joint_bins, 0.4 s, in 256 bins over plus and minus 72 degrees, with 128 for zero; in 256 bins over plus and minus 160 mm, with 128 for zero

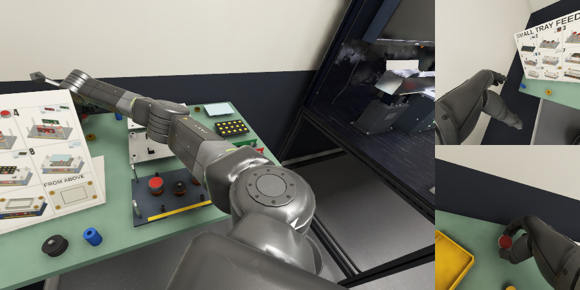R joints 83 34 -62 41 41 -59 74, 756 -433 43, 31 20 -93, 55 -84 0, 32, tips 15 23 124, 24 70 125, 6 70 126, -10 40 61, -21 40 55. L joints 119 36 -74 101 80 -99 63, 501 125 314, 0 0 -100, -100 0 0, 96, tips 15 12 123, 21 -106 124, 4 -106 125, -13 -107 122, -28 -104 102. Torso joints 215. Base. Head -67 40. Camera 87 -80 487, 22 -71 -67, -91 -39 11

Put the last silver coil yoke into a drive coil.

124 152 139 164 154 121 92 43 128 133 127 128 125 127 128 126 127 128 129 126 128 129 126 128 128 128 128 128 128 128 255 128 128 128 128 128 128 128 128 128 128 128 128 128 128 128 128 128 128 128 128 128
